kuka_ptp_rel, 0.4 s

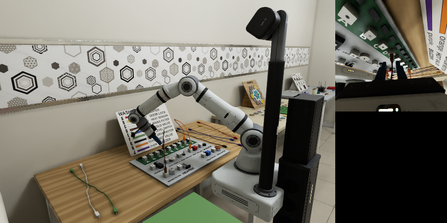R joints -28 47 79 -19 87 153, 562 178 911, -30 -53 -80, 87 -49 0, 26. Torso joints 455. Base. Camera -384 958 1415, 72 -65 -25, -68 -73 -3

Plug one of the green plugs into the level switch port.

PTP_REL {A1 -0.06, A2 -9.49, A3 4.69, A4 4.72, A5 -9.78, A6 -8.39}
